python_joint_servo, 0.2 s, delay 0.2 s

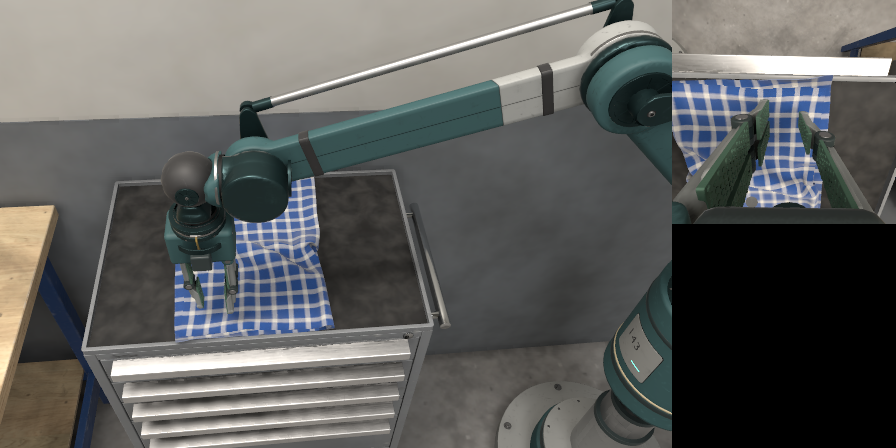R joints 3 49 109 0 91 -92, 1087 -46 77, -1 1 -100, 100 0 -1, 44. Torso joints 180. Camera 963 621 1014, -10 -66 -74, -99 11 4
arm.servo_j([0.045, 0.848, 1.906, 0.006, 1.582, -1.614])
arm.gripper.move(0.044)
torso.move(0.180)

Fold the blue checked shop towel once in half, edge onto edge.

arm.servo_j([0.044, 0.942, 1.846, 0.006, 1.555, -1.613])
